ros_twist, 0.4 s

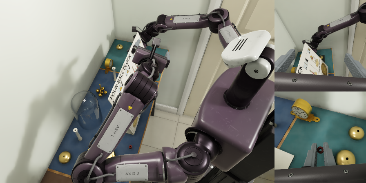R 696 -261 58, 47 48 -74, 71 -71 0, 13. L 401 -46 423, 42 -83 -36, -90 -34 -27, 110. Base. Camera 84 476 1017, 34 -45 -82, -80 -60 0

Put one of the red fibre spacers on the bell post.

right_twist: {linear: {x: -0.010, y: -0.013, z: 0.036}, angular: {x: 0.00, y: 0.00, z: -0.08}}
right_gripper: {position: 0.007}
left_twist: {linear: {x: 0.002, y: 0.000, z: -0.001}, angular: {x: 0.00, y: 0.00, z: 0.00}}
left_gripper: {position: 0.110}
cmd_vel: {linear: {x: 0.000, y: 0.000}, angular: {z: 0.000}}
